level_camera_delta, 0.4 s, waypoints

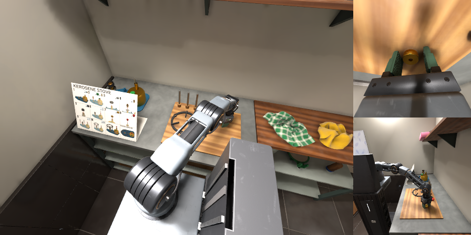R 306 809 593, 0 100 0, -27 0 96, 50. Base. Head -75 52. Camera 836, 0 79 61, 100 0 0

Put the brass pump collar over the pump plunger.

R500500500500501500493 B500500500 E500500
